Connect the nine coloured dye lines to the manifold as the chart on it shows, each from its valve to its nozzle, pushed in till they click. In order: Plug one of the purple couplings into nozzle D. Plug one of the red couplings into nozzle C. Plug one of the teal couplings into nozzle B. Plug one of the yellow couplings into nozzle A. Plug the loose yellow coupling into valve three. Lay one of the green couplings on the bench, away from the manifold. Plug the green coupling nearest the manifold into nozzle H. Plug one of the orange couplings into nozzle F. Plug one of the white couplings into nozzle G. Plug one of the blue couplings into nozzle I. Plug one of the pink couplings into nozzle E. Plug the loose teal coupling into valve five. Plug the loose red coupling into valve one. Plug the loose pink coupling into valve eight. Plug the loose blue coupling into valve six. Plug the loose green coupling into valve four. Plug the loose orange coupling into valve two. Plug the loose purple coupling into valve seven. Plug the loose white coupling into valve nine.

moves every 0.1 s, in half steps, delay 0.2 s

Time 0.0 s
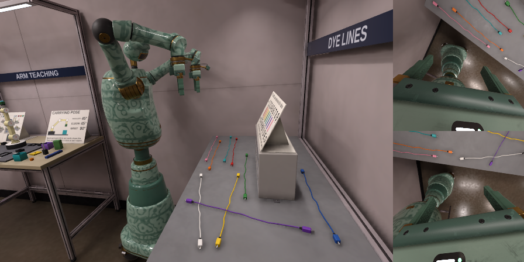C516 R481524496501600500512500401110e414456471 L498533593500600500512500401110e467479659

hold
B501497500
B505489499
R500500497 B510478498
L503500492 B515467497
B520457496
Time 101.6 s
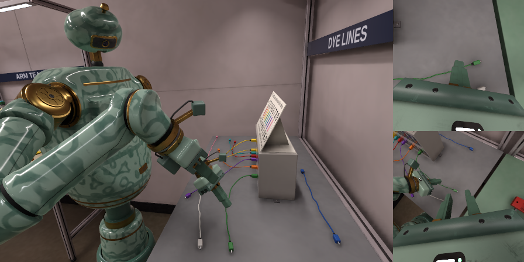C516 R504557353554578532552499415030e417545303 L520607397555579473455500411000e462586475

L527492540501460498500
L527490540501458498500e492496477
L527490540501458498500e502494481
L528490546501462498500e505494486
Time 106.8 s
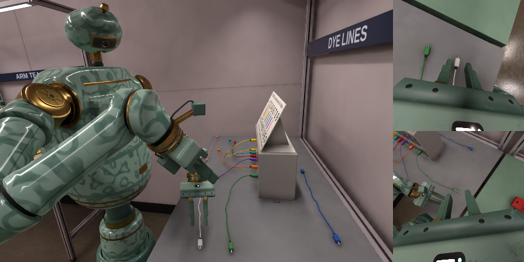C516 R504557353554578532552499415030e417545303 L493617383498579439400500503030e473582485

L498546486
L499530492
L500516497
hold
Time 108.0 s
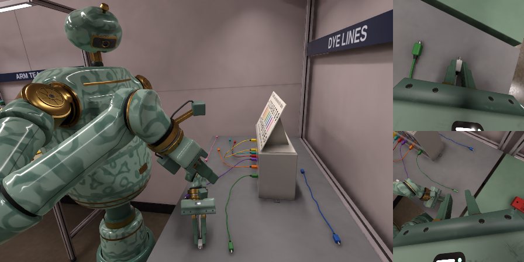C516 R504557353554578532552499415030e417545303 L493628379499579438400500502013e470583482

L516454542500480500500
L533462567500472500500
L548474586500464500500
L555484593500462500500
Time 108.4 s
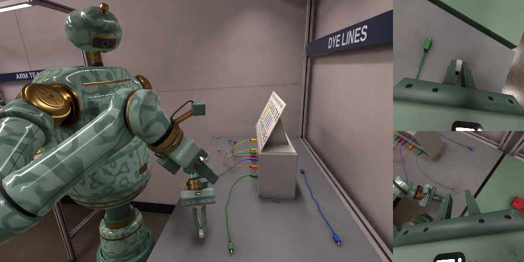C516 R504557353554578532552499415030e417545303 L498620390509579439401500485013e470584490

L559490599500462500500
L559492599500462500500e477502565
L557492597500462500500
L557492600500462500500
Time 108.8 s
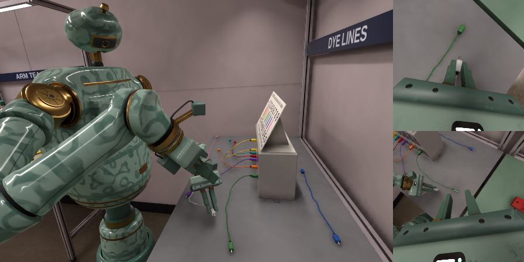C516 R504557353554578532552499415030e417545303 L509618408523578443407500462013e466585505

L557492600500462500500
L556492599500462500500
L557492597501462498500
L556492599501462498500
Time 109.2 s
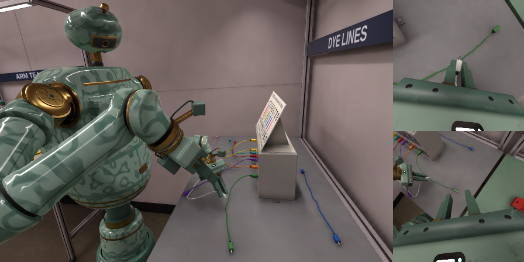C516 R504557353554578532552499415030e417545303 L521616429538578451421499438013e462583517

L556492599500460500500
L555490601500460500500
L556490602503462500500
L556490602501462498500
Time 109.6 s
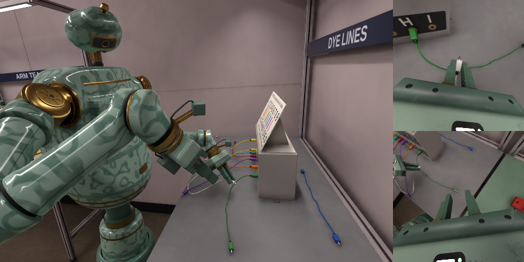C516 R504557353554578532552499415030e417545303 L534614452551578465444499417013e459580526

L559496591500462500500
L566506572500462500500
L566512545503468500500
L555516516503476500500
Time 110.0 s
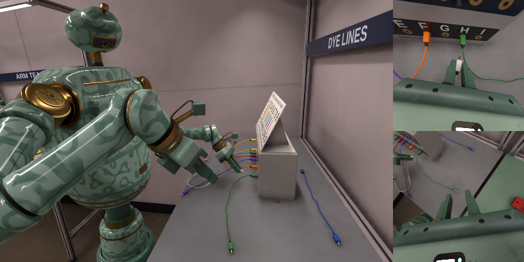C516 R504557354554578532552499415030e417545303 L545614468558579478466499406013e460579528

L533512500500486500500
L514506495
hold
hold
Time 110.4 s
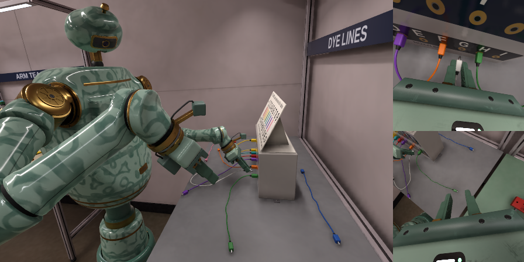C516 R504557353554578532552499415030e417545303 L553617470560579486477499403013e463580523

hold
L498498499
hold
L504498498
L508498496
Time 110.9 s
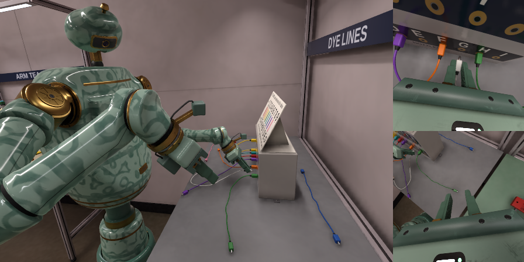C516 R504557353554578532552499415030e417545303 L553617470560579485477499403013e463580523

L511498496
L510498497
L510500497
L510498497
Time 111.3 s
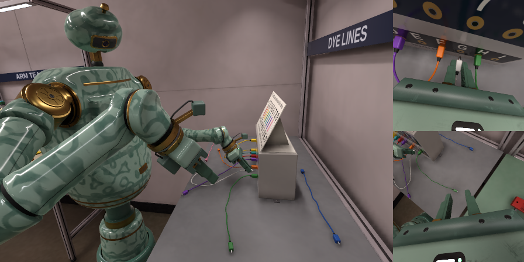C516 R504557353554578532552499415030e417545303 L555616469560579485477499403013e465580521

L511498498
L511498498
L510500497
L510500497
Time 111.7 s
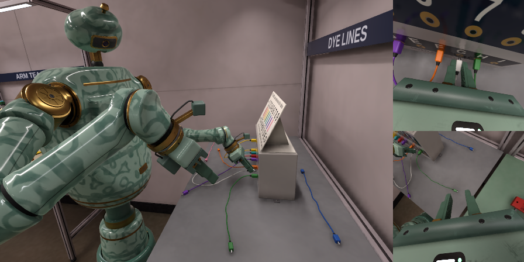C516 R504557353554578532552499415030e417545303 L557616469560579485477499403013e467580520

L511498496
L514498495
L516498495500500497500
L519498494
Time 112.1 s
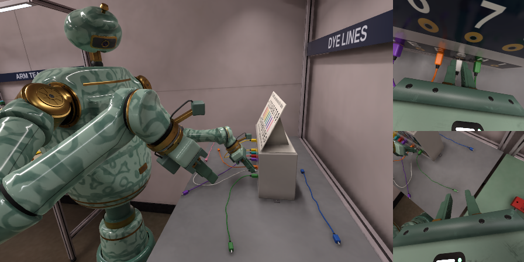C516 R503557354554578532552499415030e417545303 L559617469559579486477500403013e468579519

L519498494
L501500498500500500500
L501498498498500499500
hold
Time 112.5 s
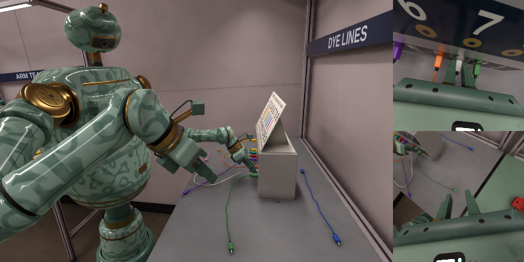C516 R503557354554578532552499415030e417545303 L560617468559580486477500403013e469579518

hold
hold
hold
L500500500500500500500
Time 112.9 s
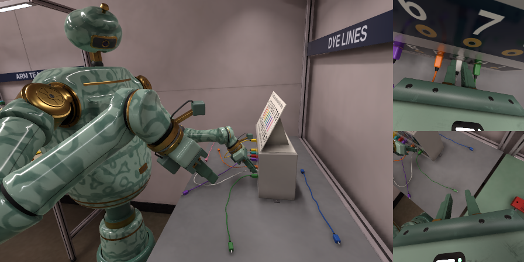C516 R504557354554578532552499415030e417545303 L560617468559579486477500403013e469579518

hold
hold
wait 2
L500500500500500500517
hold
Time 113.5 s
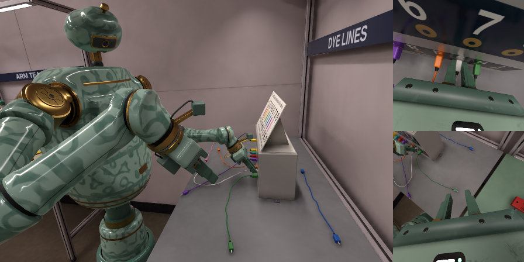C516 R504557353554578532552499415030e417545303 L560617468559579486477500403013e469579518

hold
hold
R496498509500496500500 L493486502498500499500
R488498526500488500500 L482464504
R480498547500478500500 L468442516500504497500
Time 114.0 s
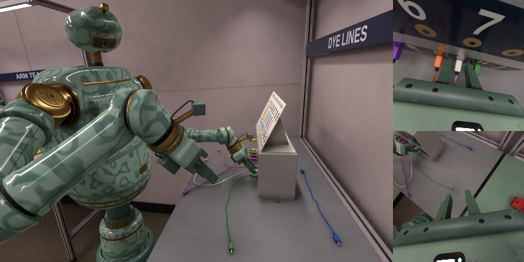C516 R504557354553578533553499415030e417545303 L559616469559579486477500403030e468579519

R473498562499470502500 L459426532501512498500
R470498570499466502500 L455418546500516500500
R468498573502464501500 L455420554500520500500
R467498570502464501500 L456422559500522500500
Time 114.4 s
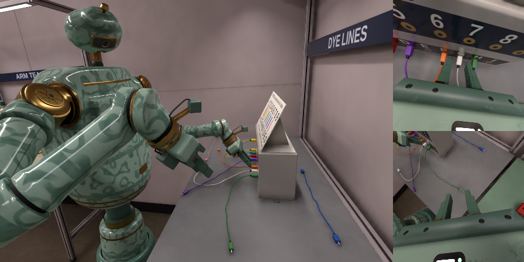C516 R499557364547578540566499425030e421546304 L553604473560578483472500404030e465576529

R467496570499466502500e538512516 L456422559500524500500
R471498563499470502500e537514520 L461430553499522502500
R477498550502476501500 L469446542499518502500
R486498529502484501500 L481464526500510500500
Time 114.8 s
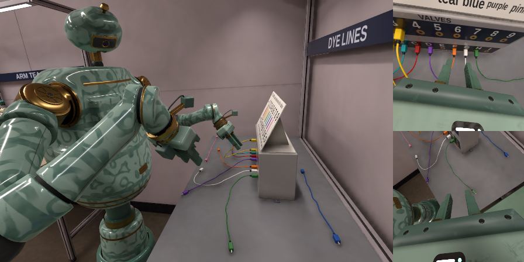C516 R492557380534579551584499446030e428549308 L543586486556578473456500410030e459563548

R492500511 L490484510
R499500502500498500500 L497494500500502500500
hold
hold
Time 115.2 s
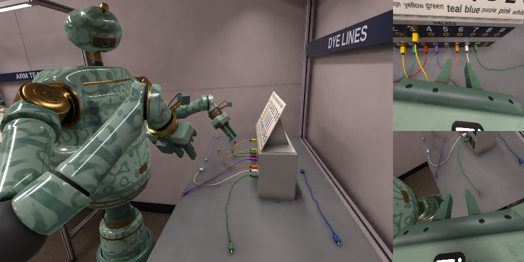C516 R490557384530579554588500452030e431549309 L540582489555578470452500412030e457558552

L499500502
hold
B502503504
B506508512
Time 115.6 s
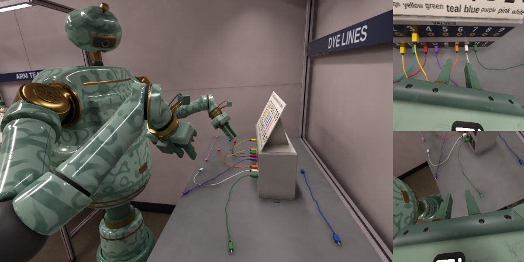C516 R491557384530579554588500452030e431549309 L540582490555578470452500412030e457558553

B510513520
B514518528
B518523536
B521528543
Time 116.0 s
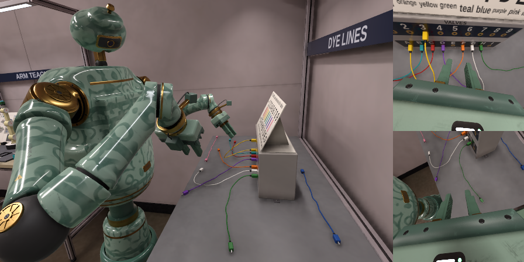C516 R498557393527579556590500457030e442549315 L542582501556578473456500410030e456558559

B524532549
B526536555
B528539559
B529541561
